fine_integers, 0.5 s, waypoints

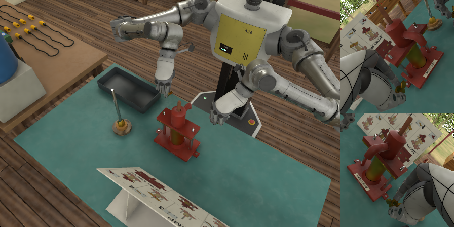R 541 -101 155, 1 0 -100, 93 36 1, 4, tips 16 36 134, 17 64 135, 7 49 69, -11 46 61. L 540 138 155, 1 0 -100, -91 41 -1, 4, tips 16 -37 134, 17 -65 135, 7 -49 68, -11 -46 61. Base. Camera 1078 298 878, -50 -36 -79, -59 81 1
54108,-10148,15504,17778,25829,153,419,1615,3598,13411,1730,6419,13519,717,4855,6853,-1100,4637,6098,54021,13830,15524,-17047,26266,-104,385,1629,-3670,13395,1684,-6485,13496,701,-4864,6844,-1089,-4599,6109,0,0,0

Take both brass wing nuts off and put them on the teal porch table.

53440,-10534,4418,21881,22530,-18,0,1724,4938,12993,1892,5299,13129,713,4892,6806,-1097,4632,6106,53304,14344,4344,-16936,26472,-32,0,1729,-5023,12996,1890,-5225,13119,695,-4856,6849,-1089,-4699,6020,-9,-6,-2
